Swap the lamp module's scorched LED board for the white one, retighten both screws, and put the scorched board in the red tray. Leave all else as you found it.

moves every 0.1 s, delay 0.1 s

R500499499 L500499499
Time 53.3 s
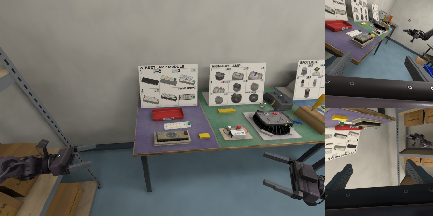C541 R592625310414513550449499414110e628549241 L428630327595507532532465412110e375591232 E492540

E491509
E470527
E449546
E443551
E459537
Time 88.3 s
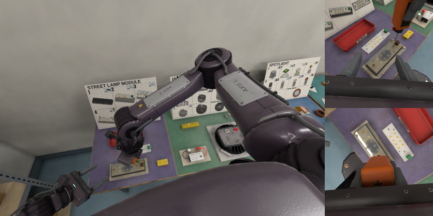C553 R462657298479597508533500594042e535563329 L434664284553560560572505431068e380578185 E478553

R502508500 L506511509495518505500
L506511508496518505500
L506511508496518504500
R502508500 L505511508496518504500
L505510508496517505500
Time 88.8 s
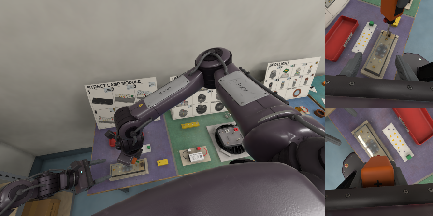C554 R462657297479597508533500594042e535563329 L436670289564568535544504411068e383593199 E478553

R502508500 L504509507496515504500
L504507505497513503500
L503505504498510503500
L503504503498507502500
L502503502498505501500e499498515
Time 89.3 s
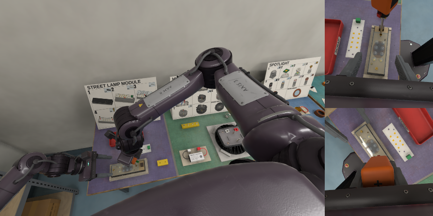C554 R462656297479597507533500594042e535562329 L438675292566574515521501402068e385598213 E478553

R502508500
L500500500500500501500
hold
hold
hold
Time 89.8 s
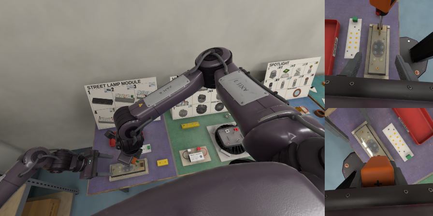C554 R462656297479597507533500594042e535562329 L438675292566575512518500402068e384597215 E478553

hold
hold
L500500501
hold
L501499501
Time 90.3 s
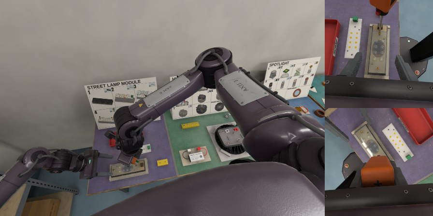C554 R462656297479597507533500594042e535562329 L438675292565575512518500402068e384597216 E478553

hold
hold
L501500500
hold
hold
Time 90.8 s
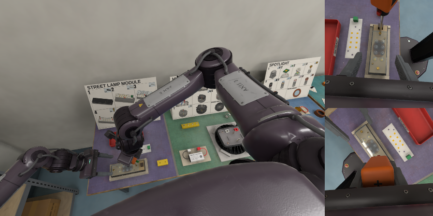C554 R462656297479597507533500594042e535562329 L438675293565575512518500402068e384597216 E478553

hold
hold
hold
hold
hold
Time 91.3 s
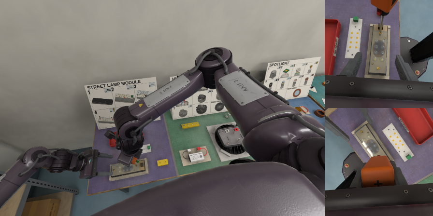C554 R462656297479597507533500594042e535562329 L438675293566575512518500402068e384597216 E478553

hold
hold
hold
hold
hold
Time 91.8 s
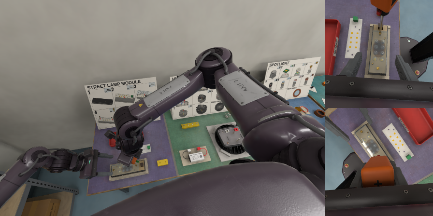C554 R462656297479597508533500594042e535562329 L438675293566575512518500402068e384597216 E478553

hold
hold
hold
hold
hold
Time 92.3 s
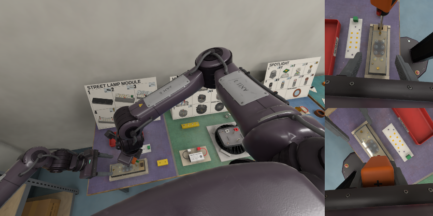C554 R462656297479597507533500594042e535562329 L438675293566575512518500402068e384597216 E478553

hold
hold
hold
hold
hold
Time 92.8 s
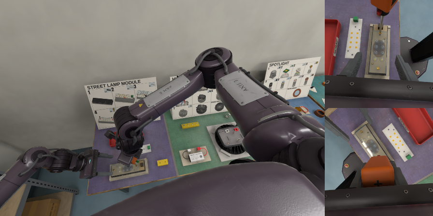C554 R462656297479597507533500594042e535562329 L438675293565575512518500402068e384597216 E478553

hold
hold
hold
hold
R502498500
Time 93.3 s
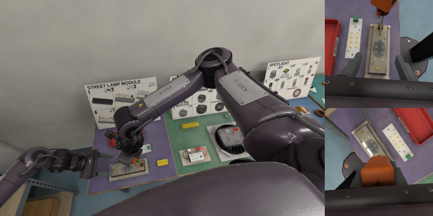C554 R462656297479597508533500594042e535562329 L438675293565575512518500402068e384597216 E478553

R503487500
R506477503500502500500
R513474507500503500500 L502499498
R525480515500505500500 L504502498
R536487524500508500500e541488503 L506505499e501500506
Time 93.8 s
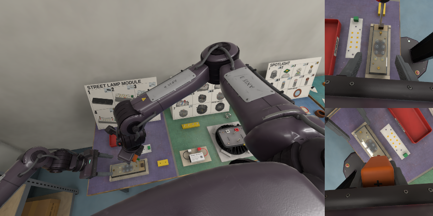C554 R467647299479597508536500593042e544557330 L439675292566575512518500402068e385597215 E478553

R542490530500510500500e549489500 L508508501e501500508
R545491532500511500500e553491496 L509510501e502502508
R545491532500511500500e554492491 L510512501e503504508
R544490531500510500500e552493487 L511513500e504505509
R544490531500510500500e550494483 L511513500e504504509
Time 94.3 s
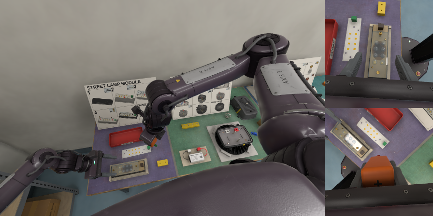C554 R489642316481597512554501584042e573552326 L442681293566575512518500402068e385598218 E478553

R544490531500511500500e547495480 L510512500e504504509
R541491529501510500500e540496479 L508510500e503503508
R536492526501509500500e532498481 L506508500e503503507
R527494519500507500500e521499486 L505506500e503503505
R517496511500504499500 L503504500e502502504
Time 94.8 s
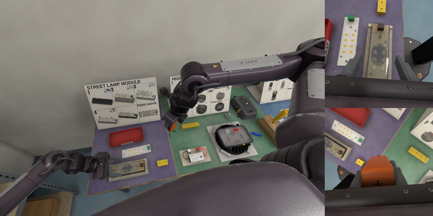C554 R510638333483597515568501573042e594550315 L446687293565575512518500402068e386599221 E478553

R508497504
R501498500500501500500
R499498499
hold
hold
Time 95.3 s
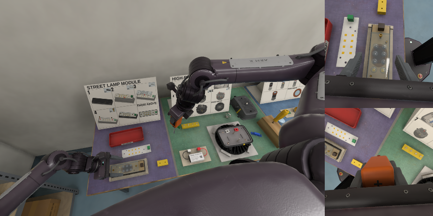C554 R514637335484597515570501571042e596550314 L447688293565575512518500402068e386599221 E478553

hold
L500500498
hold
L500499498
L500499498
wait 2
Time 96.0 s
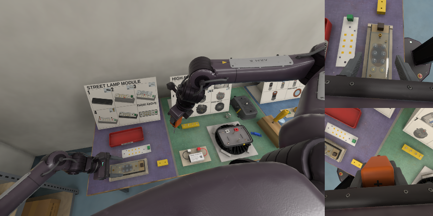C554 R514637335484597515570501571042e595550314 L447688293565575512518500402068e386599221 E478553

L504505500500499499500
L507511500e504503509
L507513500e503502510
L505511501e503502509
L505510499e504502508
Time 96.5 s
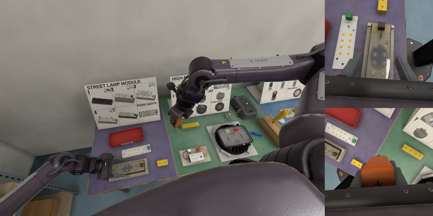C554 R514637335484597515570501571042e595550314 L450693293566574512519500402068e387600224 E478553

L503508500e503501507
L501504499
hold
hold
L500500499500500500477
hold
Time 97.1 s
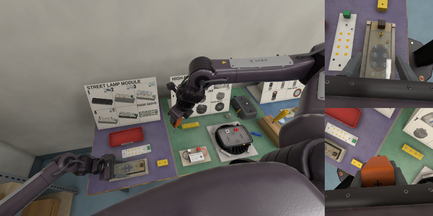C554 R514637335484597515570501571042e595550314 L450695294566574512519500402068e388601225 E478553

hold
hold
hold
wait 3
L501498499500500500493
L501497499500500500504
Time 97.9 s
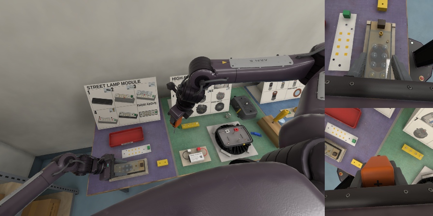C554 R514637335484597515570501571042e595550314 L450695294566574512519500402051e388601225 E478553

L501496499e497495504
L501496499e497494505
L501496499e498495504
Le498496504
hold
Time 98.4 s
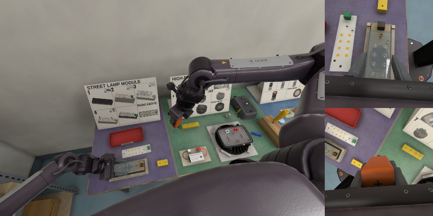C554 R514638335484597515570501571042e595550314 L451694294566574512519500402051e386599226 E478553

L500498499e498497504
Le498496504
hold
hold
L500498499
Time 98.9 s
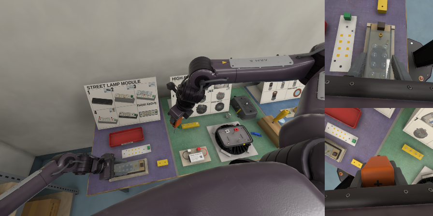C554 R514637335484597515570501571042e595550314 L451694294566574512519500402051e386597227 E478553

hold
L500497499
hold
L500497499
L500497499
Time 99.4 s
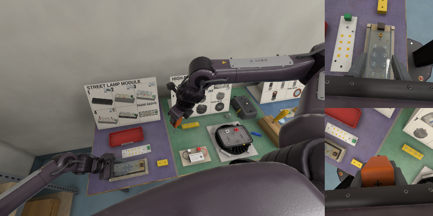C554 R514637335484597515570501571042e595550314 L451693294566574512519499402051e385597227 E478553

hold
hold
L500489498
L500481498500499500500
L497482499501496500500
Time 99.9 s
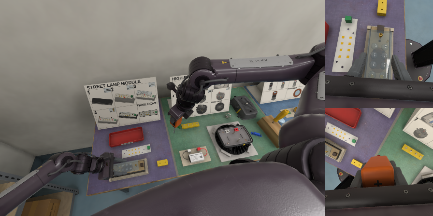C554 R514637335484597515570501571042e595550314 L451688294566574513520500402051e384595225 E478553

L494488499500493499500
L490494499500489499500
L488499499500485500500
L486501499500482500500
L484501499501481500500
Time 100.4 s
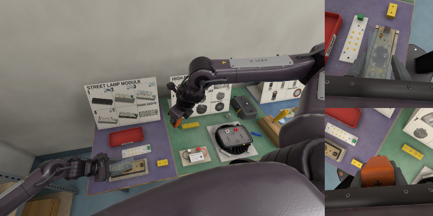C554 R514637335484597515570501571042e595550314 L445686294561574528542499409051e381592215 E478553

L484501499501481500500
L484501499500481500500
L484501499500481500500
L483501499500480500500
L484501499500481500500
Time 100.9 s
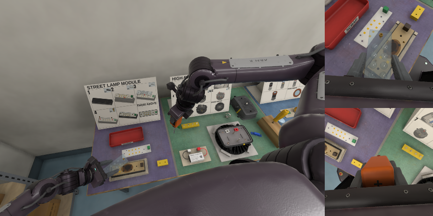C554 R514637335484597515570501571042e595550314 L436687294547574548572499431051e380590204 E478553

L483501499500481500500
L483501498501481500500
L483501497501481500500
L483501498500481500500
L482502498500481501500
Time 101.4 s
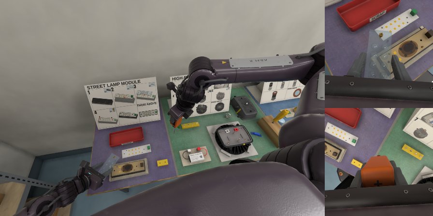C554 R514637335484597515570501571042e595550314 L426688294527574562592499461051e380588198 E478553

L483502497500481501500
L483501497500480500500
L483501497500481500500
L483501497500481500500
L484501497500482500500
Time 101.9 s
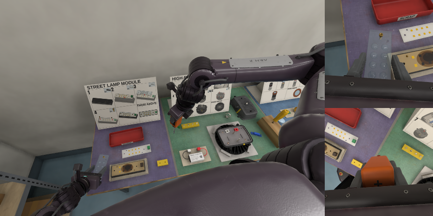C554 R514637335484597515570501571042e595550314 L416689293502574567600499497051e382590195 E478553

L485503497501484500500
L489510497500487501500
L492517498500491501500
L497523498500495500500
L499526498
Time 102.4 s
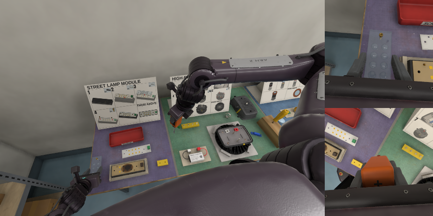C554 R513637335484597515570501571042e595550314 L410696292488574566598499519051e386597195 E478553

L500520499
L500511499
L501507499
L501506499500500500517
L500503499
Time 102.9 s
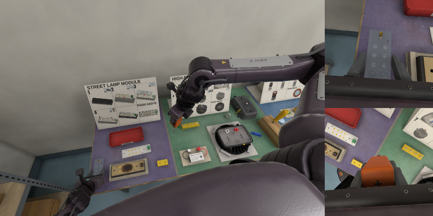C554 R513637335484597515570501571042e595550314 L411704292488574566598499519051e389601197 E478553

L500501499
L500500499
hold
hold
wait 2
L501490499
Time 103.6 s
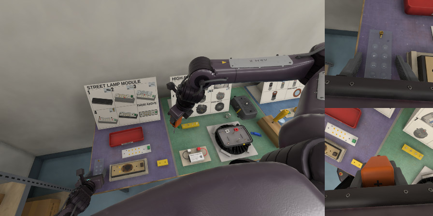C554 R513637335484597515570501571042e595550314 L410704292488574566598499519068e390601197 E478553

L501480499
L503472499
L508468499501500500468
L519472500
L531479501
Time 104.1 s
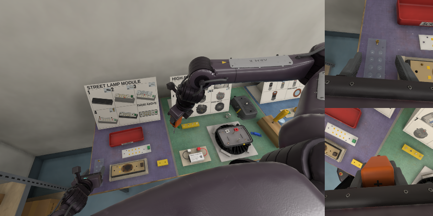C554 R514637335484597515570500571042e595550314 L414690292488574566598499519066e386595194 E478553

L542484502
L547487502
L549488502501500501500
L549489502
L550489502
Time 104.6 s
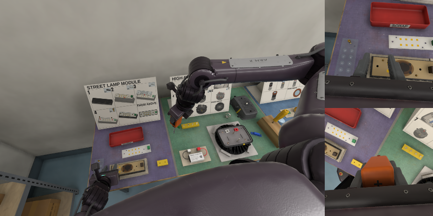C554 R513637335484597515570501571042e595550314 L439683294487573567598500519036e394606196 E478553

L548489502
L543490501
L537491501
L527493501
L516496500
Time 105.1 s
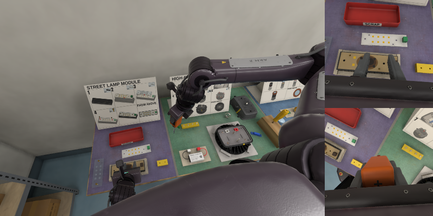C554 R513637335484597515570501571042e595550314 L461678295487573567598500519036e408618203 E478553

L507498499501500500500
hold
hold
hold
L504506500
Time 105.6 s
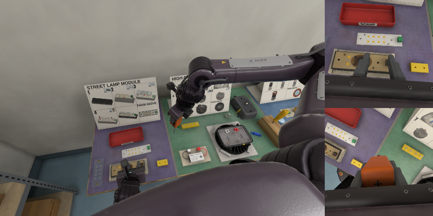C554 R513637335484597515570501571042e595550314 L463678295487573567598500519036e410619203 E478553

L509513502501500501500
L513520504502500501500
L515523505502500500500
L512521503502500500500
L507517503
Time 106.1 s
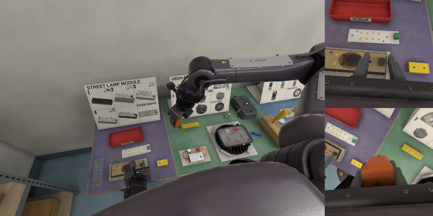C554 R513637335484597515570501571042e595550314 L469688298486571569598500519036e417623206 E478553

L503514502
L501512502
L500510502
L499508502
L499504501
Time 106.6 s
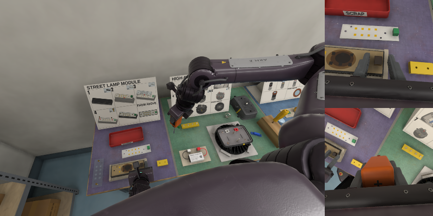C554 R513637335484597515570501571042e595550314 L470695299486571569598500519036e420624208 E478553

hold
hold
L499500498500500500473
hold
hold
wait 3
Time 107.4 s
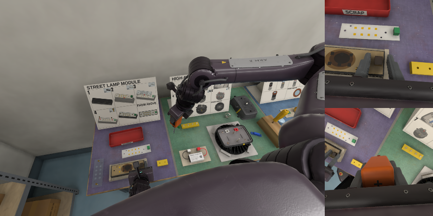C554 R513637335484597515570501571042e595550314 L470696300486571569598500519018e420624208 E478553

hold
hold
L500498499
L500494499
L499490499
L500487499
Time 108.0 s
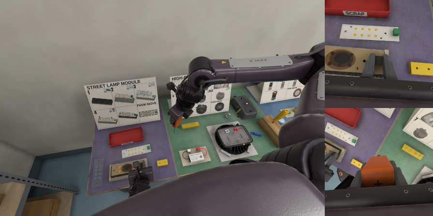C554 R513637335484597515570501571042e595550314 L470694300486571569598500519015e420624208 E478553

L500485499
L500484499
L499486499
L499491499
hold
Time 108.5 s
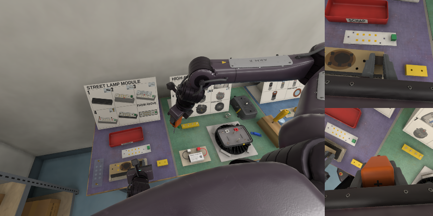C554 R513637335484597515570501571042e595550314 L470687300487571569598500519015e418623208 E478553

hold
hold
hold
L499499498
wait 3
L497500507
L494501517
L491501528500499500500
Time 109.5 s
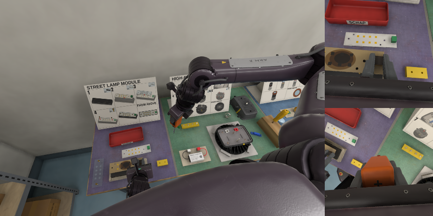C554 R513637335484597515570501571042e595550315 L469687304486571569598501519015e418623210 E478553

L489501537
L488501543500499500500
L486501545500498500500
L486501545
L486501545501499499500
